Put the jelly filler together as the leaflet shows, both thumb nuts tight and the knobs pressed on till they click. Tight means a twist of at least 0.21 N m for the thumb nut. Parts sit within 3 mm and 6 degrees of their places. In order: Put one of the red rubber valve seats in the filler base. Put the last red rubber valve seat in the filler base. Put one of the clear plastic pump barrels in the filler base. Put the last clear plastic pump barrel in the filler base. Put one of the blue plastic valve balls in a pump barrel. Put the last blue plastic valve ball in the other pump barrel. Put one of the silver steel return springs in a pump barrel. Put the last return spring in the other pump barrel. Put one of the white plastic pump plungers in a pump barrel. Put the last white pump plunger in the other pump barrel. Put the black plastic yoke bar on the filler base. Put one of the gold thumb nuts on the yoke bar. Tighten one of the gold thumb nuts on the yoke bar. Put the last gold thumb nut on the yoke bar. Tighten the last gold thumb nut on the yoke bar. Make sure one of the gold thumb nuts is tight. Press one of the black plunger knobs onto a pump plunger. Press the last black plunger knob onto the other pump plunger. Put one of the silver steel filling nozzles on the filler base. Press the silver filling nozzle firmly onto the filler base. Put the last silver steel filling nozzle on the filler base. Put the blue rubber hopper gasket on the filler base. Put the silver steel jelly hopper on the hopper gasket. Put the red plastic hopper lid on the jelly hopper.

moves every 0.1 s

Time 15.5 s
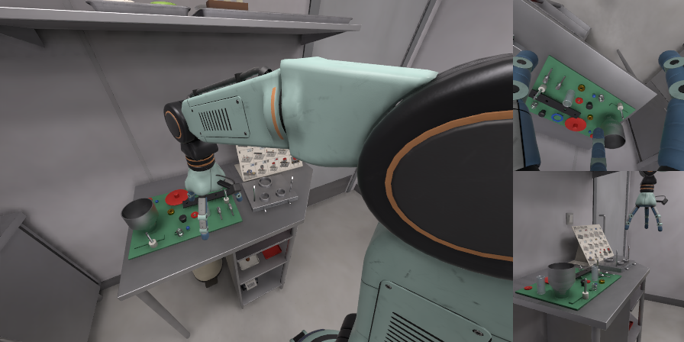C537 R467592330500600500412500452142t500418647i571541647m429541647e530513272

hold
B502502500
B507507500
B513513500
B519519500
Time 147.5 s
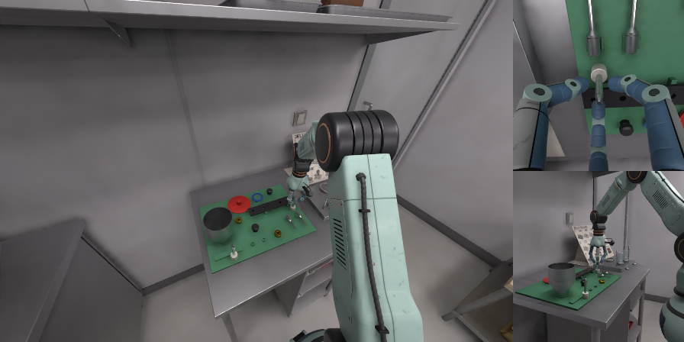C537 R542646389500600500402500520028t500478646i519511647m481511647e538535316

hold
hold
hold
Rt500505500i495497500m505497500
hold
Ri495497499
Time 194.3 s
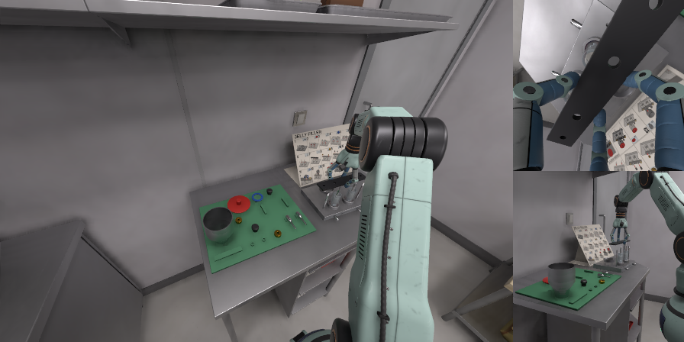C537 R593622395500600500467500594057t500467648i532521647m468521648e560537317

R516505500
R516505500
R516505500
R510503500
R503501500
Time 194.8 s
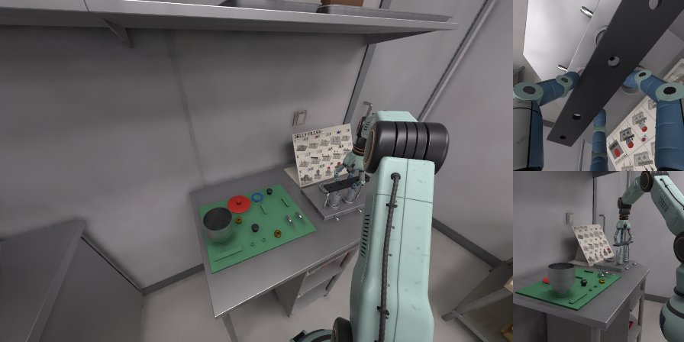C537 R600624395500600500467500594057t500467648i532521647m468521648e564540319

hold
hold
R500501500
R500503501
R500505501
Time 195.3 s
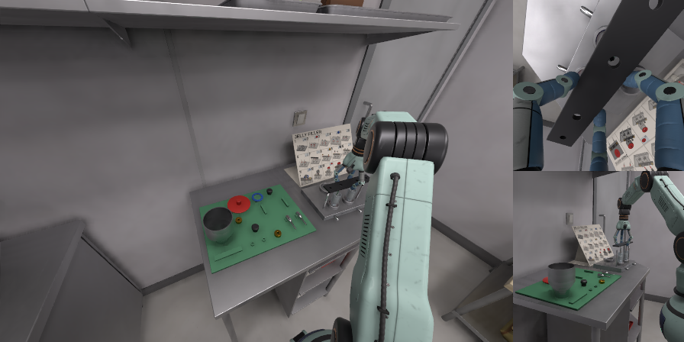C537 R600625395500600500467500594057t500467648i532521647m468521648e564540319

R500504501
R500503500
R500503500
R500503500
R500502500
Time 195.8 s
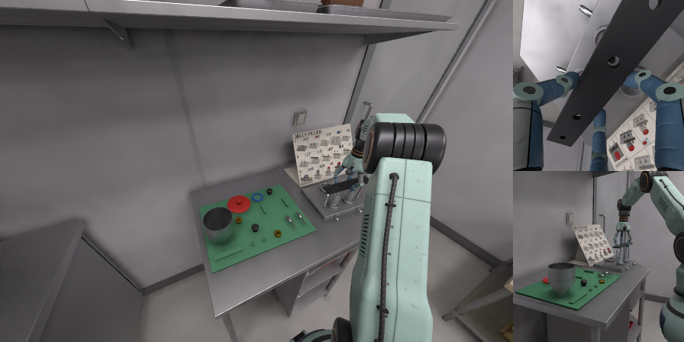C537 R600627395500600500467500594057t500467648i532521647m468521648e564541320

R500502500
R500502500
R500503501
hold
R500502500
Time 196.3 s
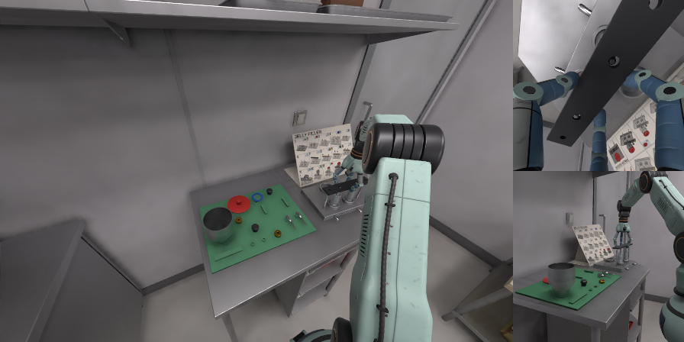C537 R600628395500600500467500594057t500467648i532521647m468521648e564541320

R500503499
R500503500
R500502500
hold
R500501500
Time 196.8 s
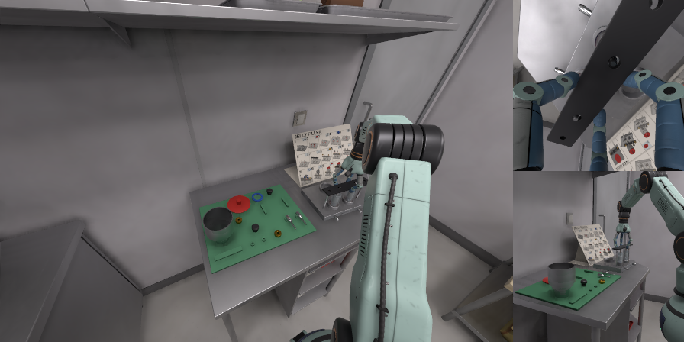C537 R600629395500600500467500594057t500467648i532521647m468521647e564541320

hold
hold
R500502500
R500502499
R500503499
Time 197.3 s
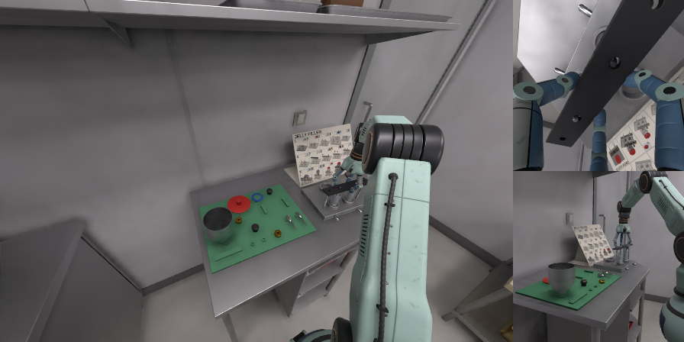C537 R600630395500600500467500594056t500467647i532520647m468520648e564542320

R500503500
R500502500
R500502500
R500502499
R500502500
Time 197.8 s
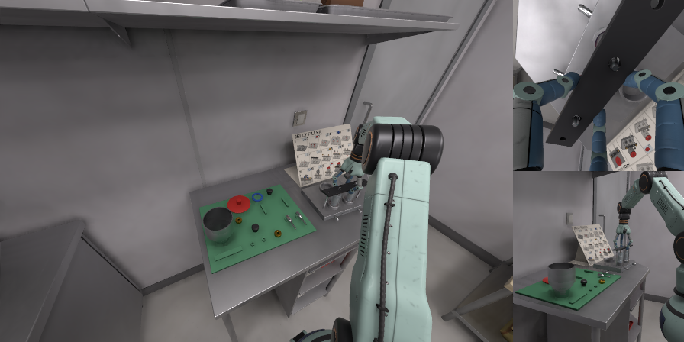C537 R600632395500600500467500594056t500467647i532520647m468520648e564542320

R500502500
R500502500
R500502500
R500502500
hold
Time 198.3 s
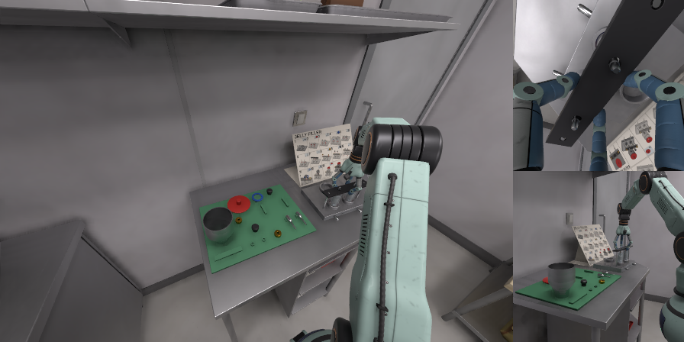C537 R600633395500600500467500594056t500467647i532520647m468520648e564542321

hold
hold
R500500500502500501500
R500500500504500501500
R501500499504500501500
R501500499504500502500
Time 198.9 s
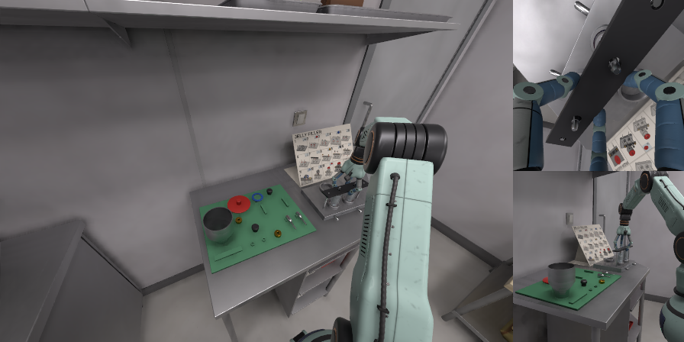C537 R600633395499600504467496594056t500467647i532520647m468520648e564541319

R500500499505500502500
R500500499505500502500
R500501500
R500503500
R500504500
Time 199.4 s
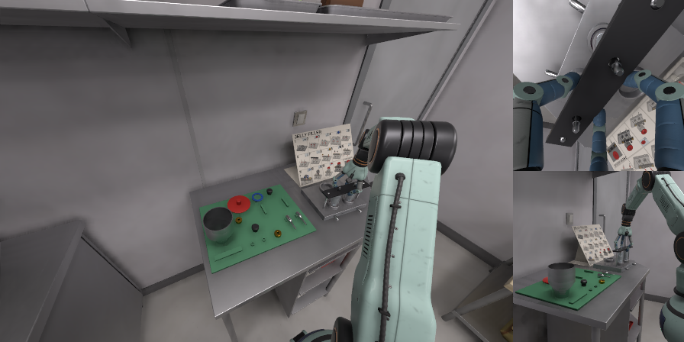C537 R600634395496599510467489594056t500467647i532520647m468520648e565539317

R500503500
R500503500
R500503500
hold
hold
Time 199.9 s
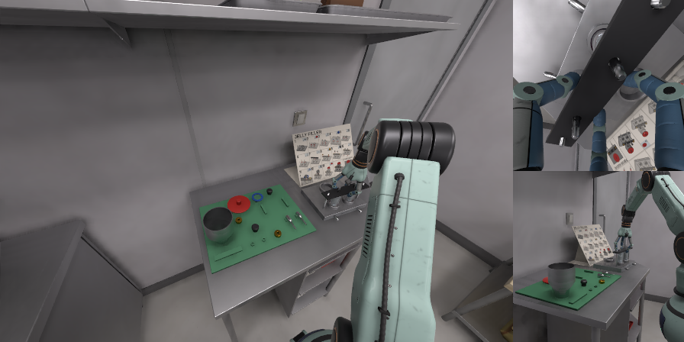C537 R600635395496599510467489594056t500467647i532520647m468520648e565539318

hold
R499501499
R499502499
R500503500
hold
R500502500
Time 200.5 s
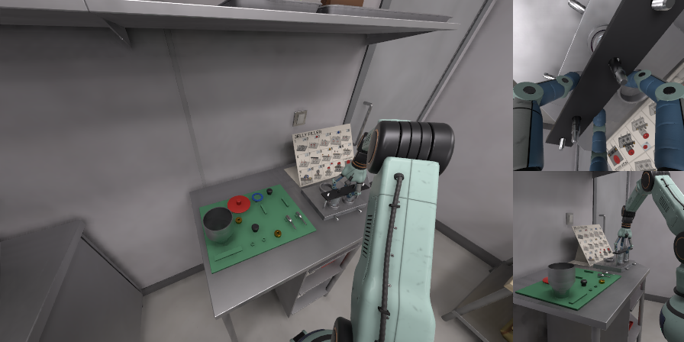C537 R600637395496599510467489594056t500467647i532520647m468520648e565540318

R500502500
hold
hold
R500501500t500509498i499499500m504494499
Rt500499500i499500500m500500501
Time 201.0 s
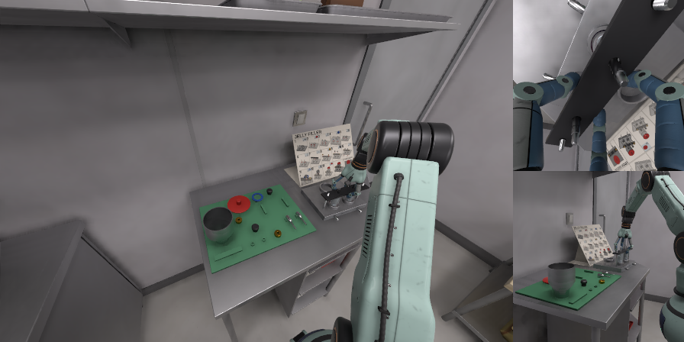C537 R600637395496599510467489594056t500468647i532520647m468520648e565540318

Rt500498500i502501500m498501500
Rt500496500i504501500m496501500
Rt500488499i510503499m491504499
Rt500486499i512504499m488504499
Rt500491499i507502499m493502499
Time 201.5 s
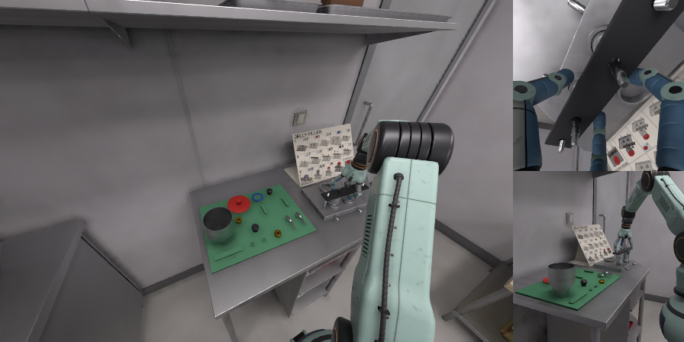C537 R600637395496599510467489594075t500456647i540524647m461524647e565540318

Ri500500499m499499499
Rt500501500i497498500
hold
hold
hold
R500493500
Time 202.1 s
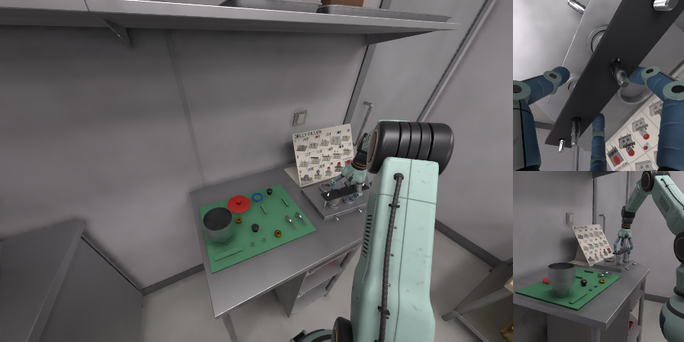C537 R600637395496599510467489594077t500454647i540523647m459523646e565540318

R499486500
R498482499498500499500
R497481499496500498500
R497479499496500498500
R496479499495500499500
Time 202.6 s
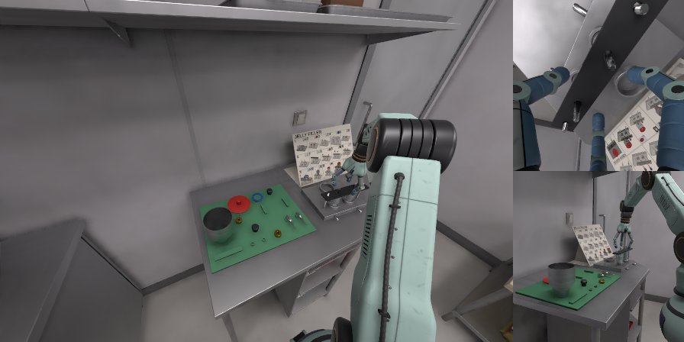C537 R599628394498600506467494594077t500454647i540523647m459523646e563538317

R496479498495500499500
R497481499495500498500
R499488499
hold
R500500500
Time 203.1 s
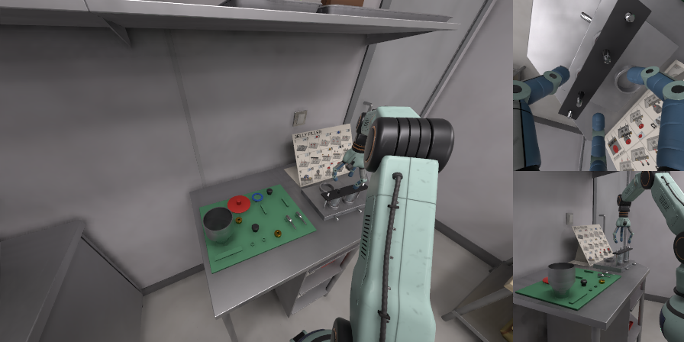C537 R598620393500600500467500594077t500454647i540523647m459523646e562537317

hold
R498500499500499500500t500506500i495497500m505497500
R488500494500493500500t500512500i490494500m510494500
R477500489500486500500t500512500i490494500m510494500
R472499486500483500500t500507500i491495500m510494500
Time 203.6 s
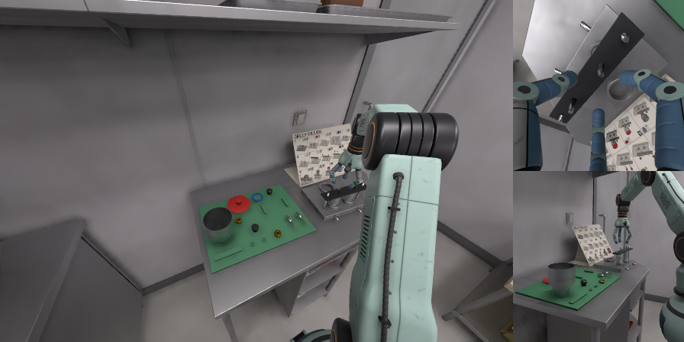C537 R591620390500600500454500589056t500465647i531518647m468518647e559534314

R473499486500483500500t500508498i490494497m510494497
R473499486500483500500t500503500i497498500m503498500
R473500485499483500500t500509498i490494497m509495497
R472500486499483500500t500516495i481489492m518490493
R472500486500483501500t500499501i502501501m499501501
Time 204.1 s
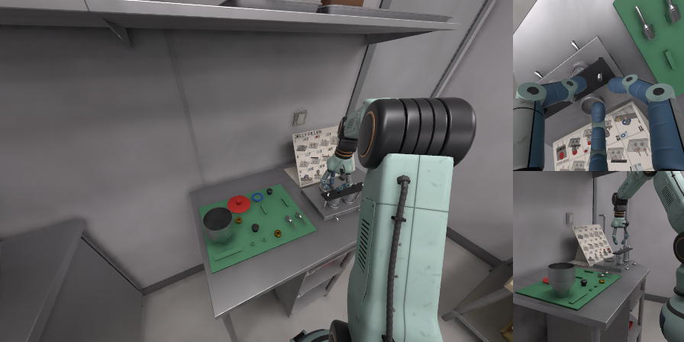C537 R576620383501600500428501570022t500479643i515509642m484509642e551527306

R473501487500483501500
R474502486500482500500
R476503488500483500500t500496501
R478505489499483501500
R479507490499482500500
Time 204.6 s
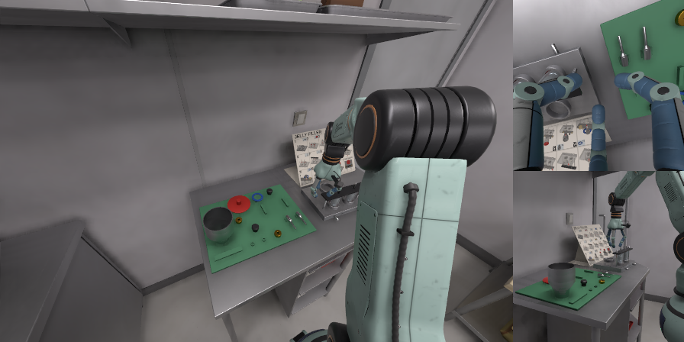C537 R563622376500600500409500542045t500469647i526515647m474515646e545523300

R480509490500482500500
R479509490500482500500
R480508489500483500500
R480509490500483501500
R480509491500482501500
